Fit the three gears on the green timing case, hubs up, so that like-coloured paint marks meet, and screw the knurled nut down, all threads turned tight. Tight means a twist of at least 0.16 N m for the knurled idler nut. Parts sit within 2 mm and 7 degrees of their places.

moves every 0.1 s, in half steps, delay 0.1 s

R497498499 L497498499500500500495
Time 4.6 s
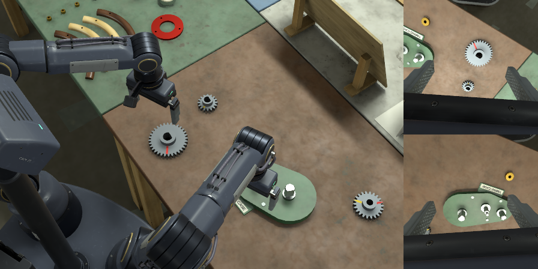C558 R510829414499600500415500552110e474744349 L452816466500600499415500552110e376742451

L498500501
L501502506500502500491
L505506513
L509510522500504500496
L514514529500506500500
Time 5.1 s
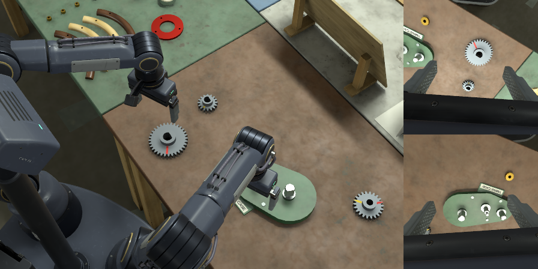C558 R510829414499600500415499552110e474744349 L452816468500600499415500553101e377743451

L517518536500508500495
L522522543502510499500
L527526547502512499496
L530530555499512498500
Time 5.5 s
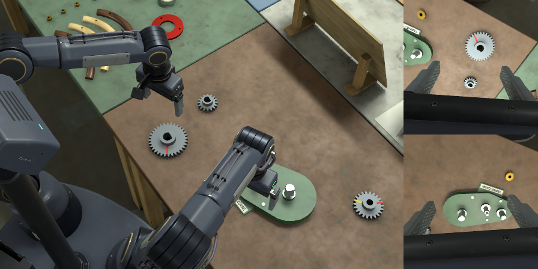C558 R510829414499600500415499552110e474744349 L456820475499600500418500557092e383745455

L532532560499512498495
L533536562500514500500
L532540560502514499496
L532544560502516499500
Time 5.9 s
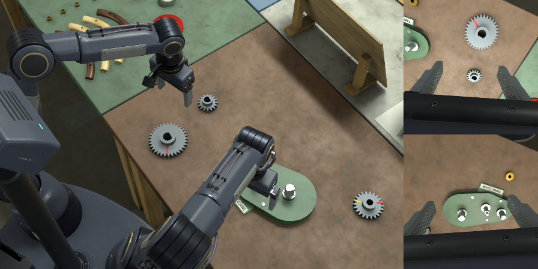C558 R510829414499600500415499552110e474744349 L463827487499600499424500564083e392750461

L533546562502516499495
L532550560502516499500
L531552558499514498496
L531554557499514498500
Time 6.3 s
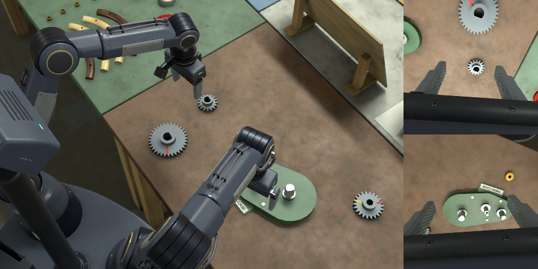C558 R510829414499600500415499552110e474744349 L470837500499600500431500573074e402759469

L527558554502514499495
L525558548502514499500
L523558544502514499496
L520558542501514497500
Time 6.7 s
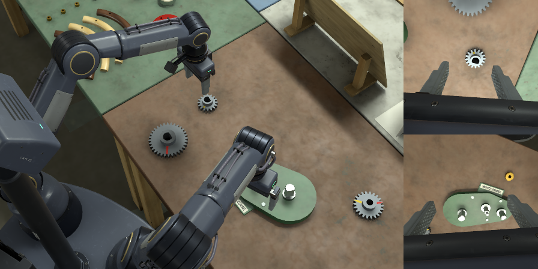C558 R510829414499600500415499552110e474745349 L477849511499600499439500579065e410770476

L516556532501512497500
L512554528500510500500
L509550522500510500500
L507542517502508499500
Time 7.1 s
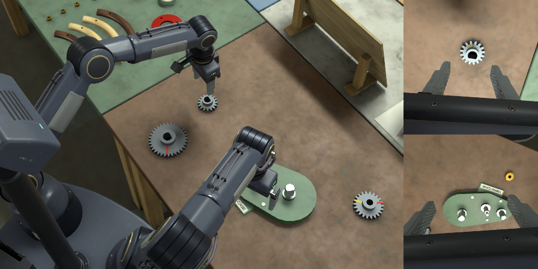C558 R510829414499600500415499552110e474745349 L481861518499600499446500584061e416781481

L505536513502508499500
L505526507
L502520504500504500500
L500510500
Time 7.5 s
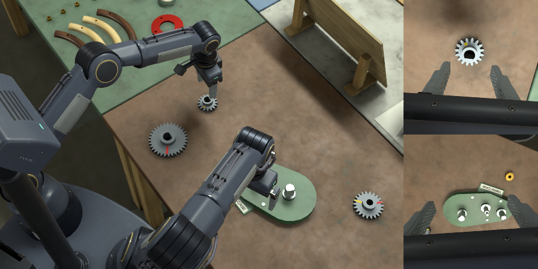C558 R510829414499600500415499552110e474745349 L482869521499600500451500587061e418788483

hold
hold
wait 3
L496496500
hold
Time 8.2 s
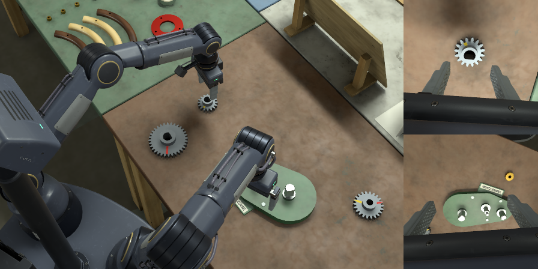C558 R510829414499600500415499552110e474745349 L483870522499600500452500588061e419789483

L496496500
hold
hold
L497504497500500500497
L497508497
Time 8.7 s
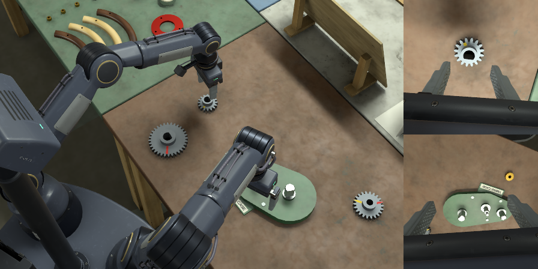C558 R510829414499600500415499552110e474745349 L482870522499600500452500588061e419788483

L497516497
L497522497
L497530497499500498500
L497532497499500498492
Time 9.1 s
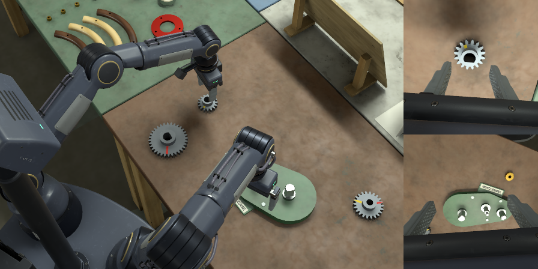C558 R510829414499600500415499552110e474745349 L482873521499600500452500588058e419789483

L497534497
L497534497
L496532500
L496526500
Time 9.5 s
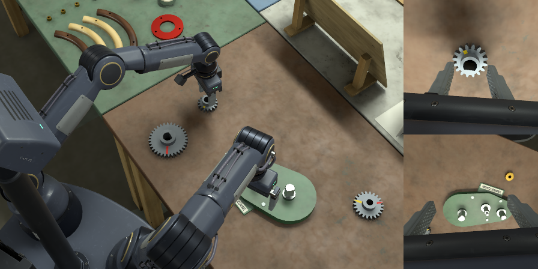C558 R510829414499600500415499552110e474745349 L482880521500600499452500588050e419792484

L497520499
L499514498500500500497
L499506498500500500497
L497500499
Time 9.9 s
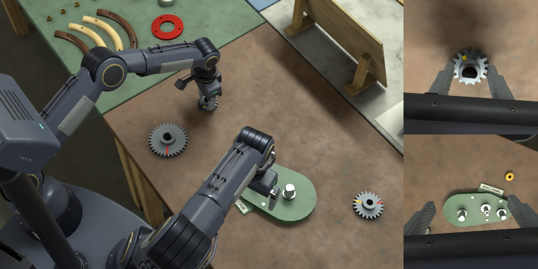C558 R510829414499600500415499552110e474745349 L482885521500600499452500588050e420795485

L497498499502500499497
hold
hold
L497496499499500498460
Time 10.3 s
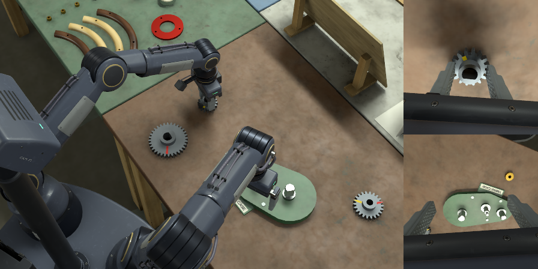C558 R510829414499600500415499552110e474745349 L482886521500600500452500588047e420795485

L497498499499500498460
L498498501500500500467
hold
hold
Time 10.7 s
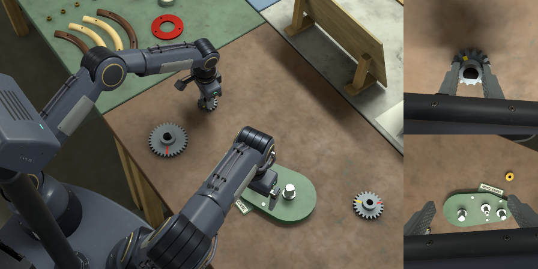C558 R510829414499600500415499552110e474745349 L482885521500600500452500588032e420794485

L497498499
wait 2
L497494499
L497490499
L499480498
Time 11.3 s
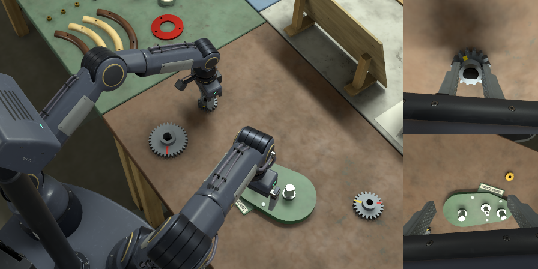C558 R510829414499600500415499552110e474745349 L482885521500600500452500588032e420794485

L500472496
L500466496500496500500
L500460496500492500500
L499452494500484500500
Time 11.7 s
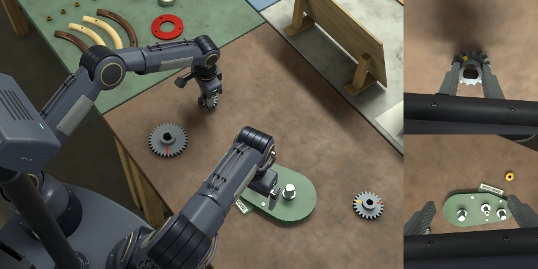C558 R510829414499600500415499552110e474745349 L482881520500600500451500587032e420792484

L500446489500478500500
L504446483500474500500
L510442478500472500500
L513444469500468500500
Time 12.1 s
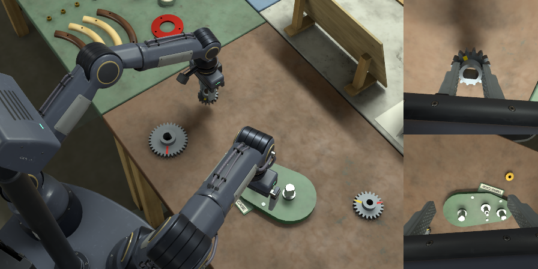C558 R510829414499600500415499552110e474745349 L483871518500600500439500579032e419786481

L519446462500466500500
L521452452500466500500
L526456448500466500500
L527464441500464500500
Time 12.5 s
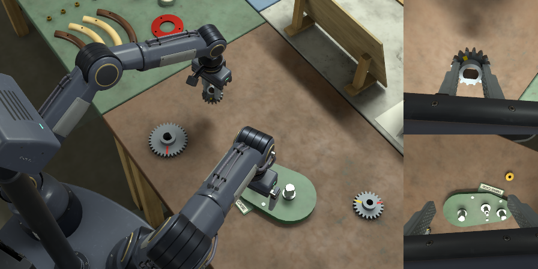C558 R510829414499600500415499552110e474745349 L487861511500600500422500563032e420781476

L528470438500464500500
L528478434500464500500
L529484436499466498500
L528492438499466498500
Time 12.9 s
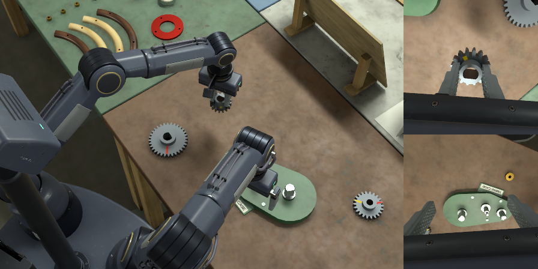C558 R510829414499600500415499552110e474745349 L494855499500600500409500541032e424777468

L529496440500466500500
L527500441500468500500
L524502444500470500500
L519506448500472500500
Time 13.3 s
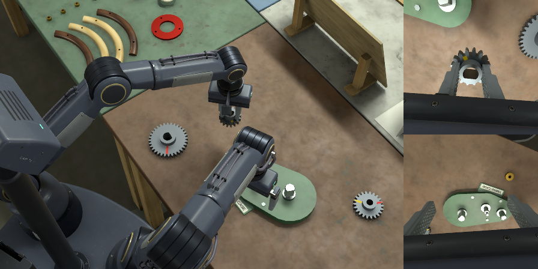C558 R510829414499600500415499552110e474745349 L500855486500600500402500518032e428776461

L518508451500474500500
L517510458500476500500
L515508463499480498500
L511506469499484498500
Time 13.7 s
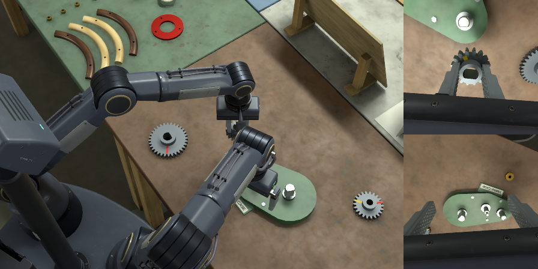C558 R510829414499600500415499552110e474745349 L505857476500600500400500499032e432778455

L508506473500486500500
L506504482500490500500
L502500488500494500500
hold
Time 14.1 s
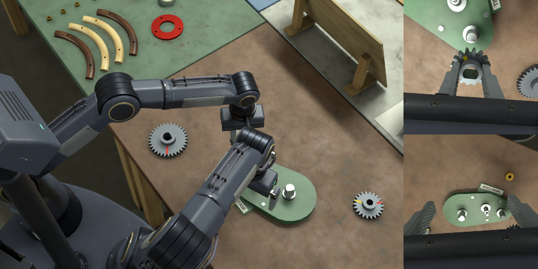C558 R510829414499600500415499552110e474745349 L507859471500600499401500489032e434779452

hold
L497496499
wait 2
L498498496
L500500489
L500502480
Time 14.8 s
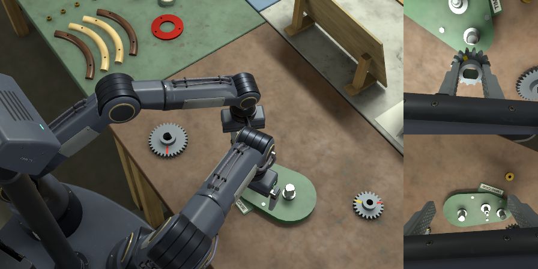C558 R510829414499600500415499552110e474744349 L508859470500600499401500488032e434779451

L500506474500498500500
L501510471
L502516473
L502520480
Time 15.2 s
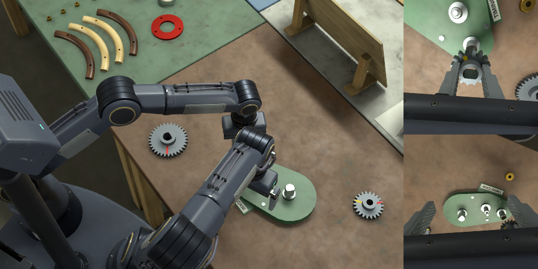C558 R510829414499600500415499552110e474745349 L508861466500600499401500487032e435779449

L500524485
L499520492
L497514497
L496504500501498497500
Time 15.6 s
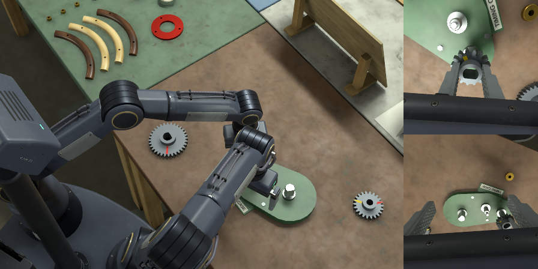C558 R510829414499600500415499552110e474745349 L509866462500600499401500487032e436780448

hold
hold
hold
hold
L497500499
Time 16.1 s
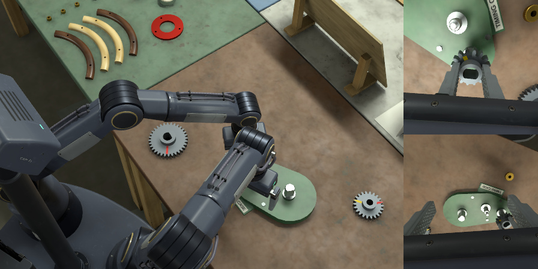C558 R510829414499600500415499552110e474744349 L509867462501600500401501486032e436780448

L497504499
L496506500
L496506502
L498506501
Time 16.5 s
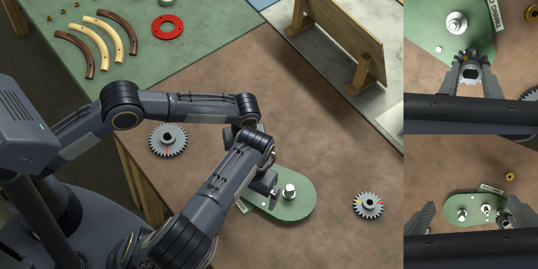C558 R510829414499600500415499552110e474744349 L509868462501600500401501486032e436780448

L498506501
L497506499
L498508501500500500500
L498510501
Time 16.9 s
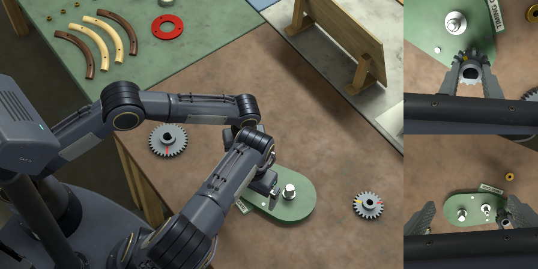C558 R510829414499600500415499552110e474744349 L509870462500600499401500486032e437781448

L498506501
L498506501
L498506501
L498506501
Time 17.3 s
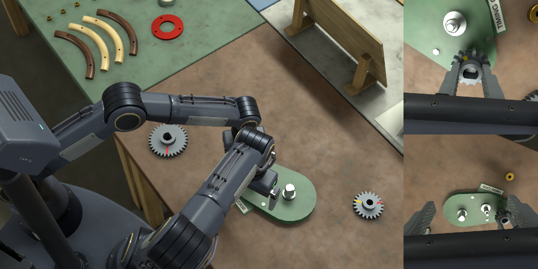C558 R510829414499600500415499552110e474744349 L509872462500600499401500486032e437782448

L498506501
L498508501
L500508500
L500506500
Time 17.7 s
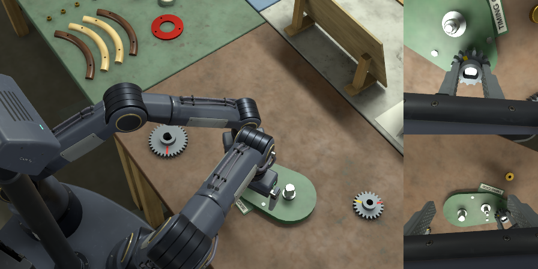C558 R510829414499600500415499552110e474744349 L509874462500600499401500486032e438783448

L500504500
L497496499500500500500
hold
hold
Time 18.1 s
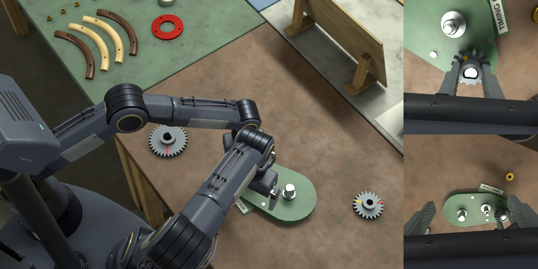C558 R510829414499600500415499552110e474744349 L509875462500600499401499486032e438784448

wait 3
L500496500
L500498500
L500500500501500497500
L500502500
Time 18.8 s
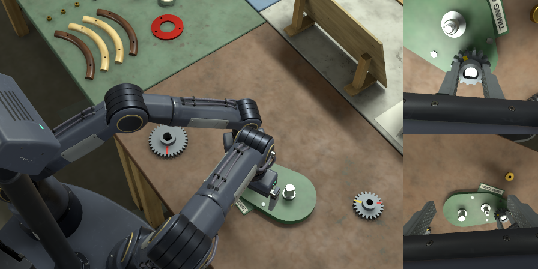C558 R510829414499600500415499552110e474744349 L509875462499600499401499486032e438784448

L500502500
L498502501
L498502501
L498502501
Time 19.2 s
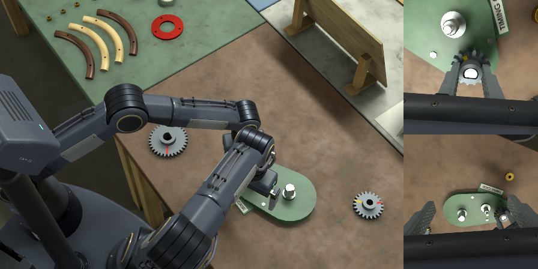C558 R510829414499600500415499552110e474744349 L509876462500600500401500486032e438784448

L498504501
hold
L498502501
L498502501
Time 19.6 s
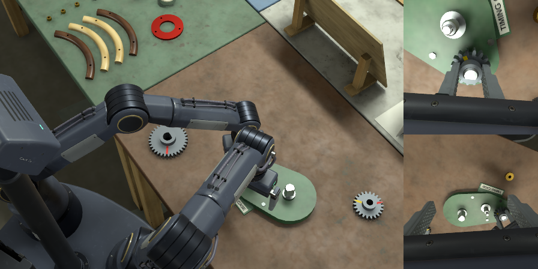C558 R510829414499600500415499552110e474744349 L509877462500600500401500486032e438785448

L498504501
hold
L498508501
hold
L500510500
hold
L498498501
hold
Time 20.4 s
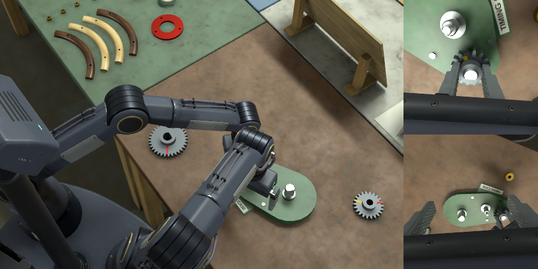C558 R510829414499600500415499552110e474744349 L509877462500600500401500486032e439785448

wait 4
L497496499
hold
hold
hold
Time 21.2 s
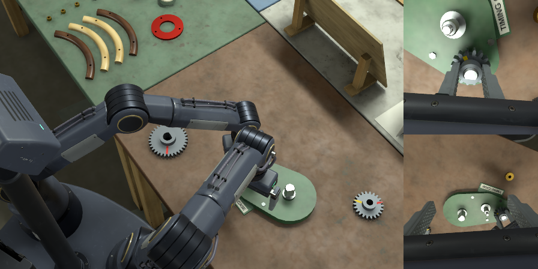C558 R510829414499600500415499552110e474744349 L509877462500600500401500486032e438784448

L497498499500500500520
hold
hold
hold
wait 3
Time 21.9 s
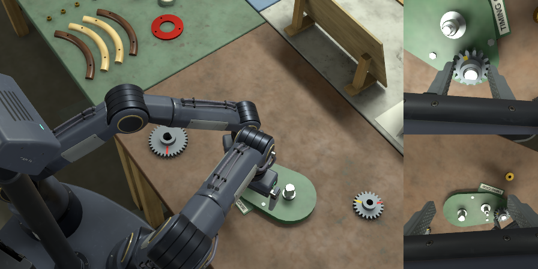C558 R510829414499600500415499552110e474744349 L509877462500600500401500486052e438784448

hold
L498496501
L500494500
L499486498
L497480499
L496472500
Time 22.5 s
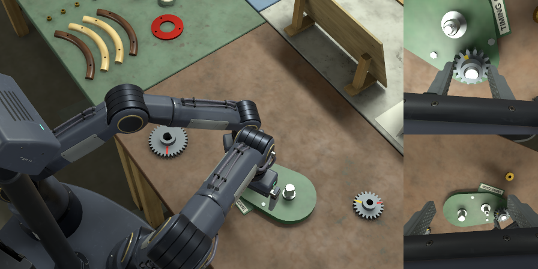C558 R510829414499600500415499552110e474744349 L509876462500600500401500486052e438784448

L494468501
L494462501
L494456502
L494452502
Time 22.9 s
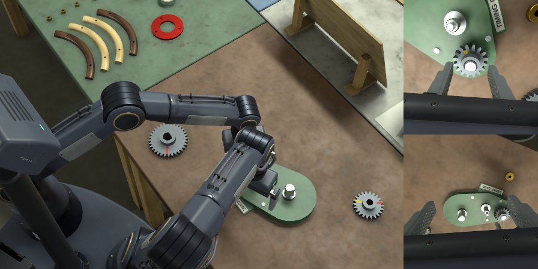C558 R510829414499600500415499552110e474744349 L508870462500600500401500486052e436781448

L491448504
L486444504
L480438504500500500504
L473440507500502500500
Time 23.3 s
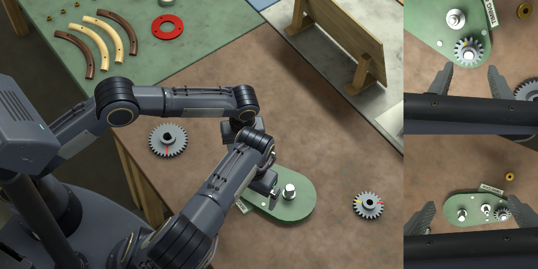C558 R510829414499600500415499552110e474744349 L507859463500600500401500486052e433776448

L463442511500506500509
L455444517500508500500
L447448518500506500507
L438454522500506500500
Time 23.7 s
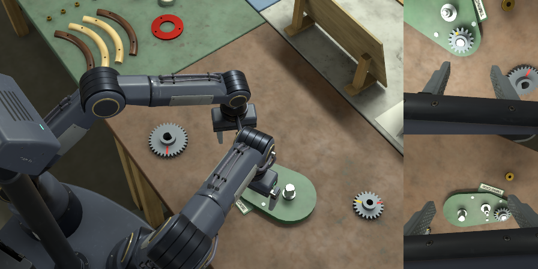C558 R510829414499600500415499552110e474744349 L501847465501600500401501489061e426767448

L430458523500508500505
R494498502500498500500 L424466526501508502500
R492498506500496500495 L422470527501508502506
R489500511500494500500 L419472530498508501500
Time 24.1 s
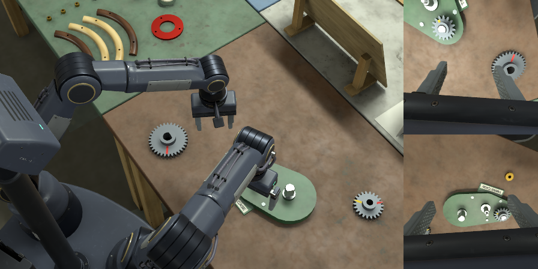C558 R510829414499600500415499552110e474744349 L487839470501600500400501494071e414757450

R487500514500492500493 L418474528498508501505
R481500521500488500500 L418478528500508500500
R478500525502486499500 L420482525501508502505
R473500529502484499500 L416484527501508502500
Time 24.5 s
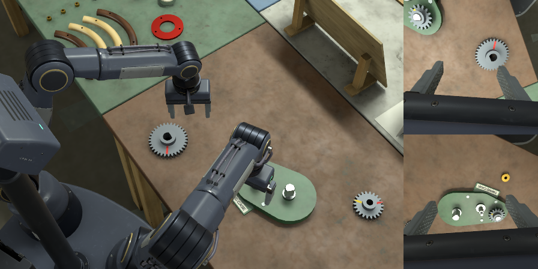C558 R507829417499600499412499547103e475744351 L471834476501600499400501500082e400750453

R468500533500482500495 L412486529500508500505
R466502538499478498500 L413488530500508500500
R464502543500476500500 L412490533500508500505
R463504546500474500500 L414494532500508500500
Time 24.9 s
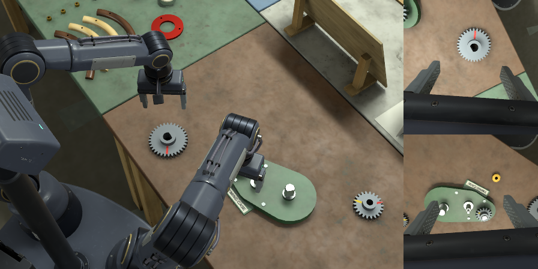C558 R502829424499600500406500535098e476743356 L454831482501600500400501506092e385745454

R460504549500474500495 L417496531499508503505
R457506553502472499500 L417496531499508503500
R455508554502470499500 L420494527500508500506
R452508555500468500500 L420494527500506500500
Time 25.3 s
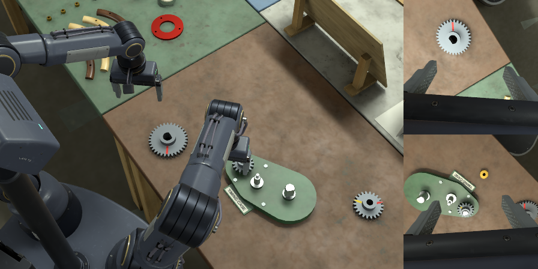C558 R494831435500600499401500516093e478742364 L437831489500600499401500512102e373743454

R451510558500468500496 L423494528500506500500
R451512560501468502500 L426496529501508502500
R454514561501468502497 L427498527501508502500
R454516561502466499500 L428498526500506500500
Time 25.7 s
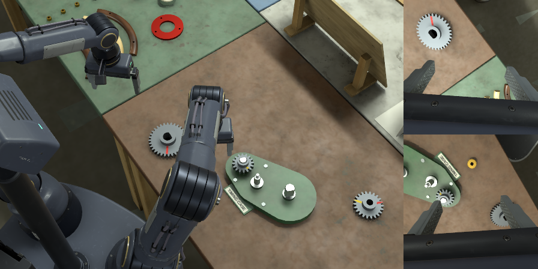C558 R484833447500600499400499493089e478742376 L421830495500600499402501517108e362742452

R452518562502466499500 L430498525500506500500
R451520560500466500500 L436496523500506500500
R451524560500466500496 L439496519501506502500
R454526556502466499500 L443496515
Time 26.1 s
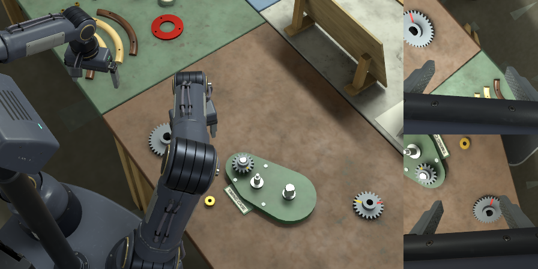C558 R474837460500600499405499470086e478744390 L407830501501600499402501522108e354742450

R455528554503466501497 L449498513500504500500
R459530552501466502500 L453498513500504500500
R459534552500468500500 L458500514500504500500
R462538549502470499500 L462500512501504502500
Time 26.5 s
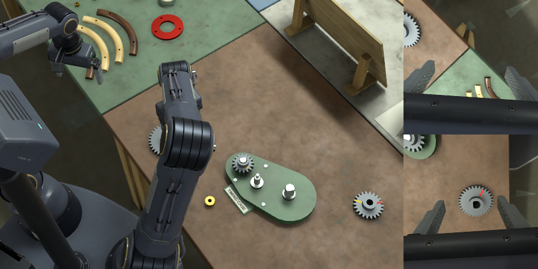C558 R465843472500600499415499447079e476747404 L396829504501600499403501525108e350742448

R465540545503470501495 L467500510
R471542539501470502500 L475500506500502500500
R475544534500472500500 L481498506500502500500
R479546528502474499500 L486498504
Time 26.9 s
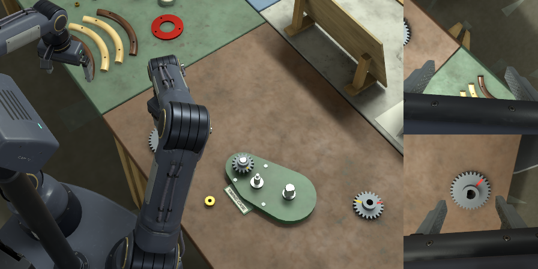C558 R458851482500600499429499430074e474753416 L389830507500600499404500527108e348743447

R482544523502476499500 L492498501
R484544518501478502500
R489542511500480500497
R493538505502482499497
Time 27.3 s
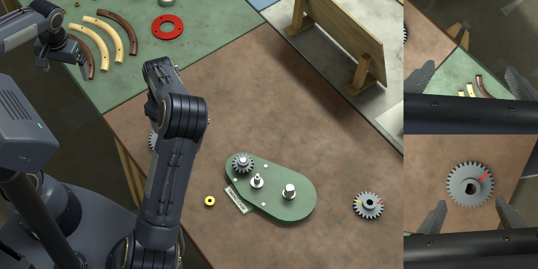C558 R454861487500600499442499419074e473759425 L387830508500600499404500528108e347743447

R494532502502484499497
R496526500500486500500
R497520499500490500500
R499514498501494502500
